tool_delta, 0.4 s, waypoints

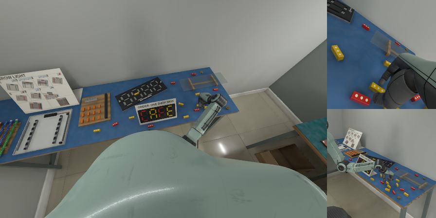R 308 769 504, -1 100 1, -6 -1 100, 13, tips 20 34 149, 20 79 150, 8 52 89, -13 49 79. Base. Camera 799, 0 86 51, 100 0 0

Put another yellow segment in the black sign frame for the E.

R500500507500500500499t500500500i500500500m500499500r500500500 B500500500
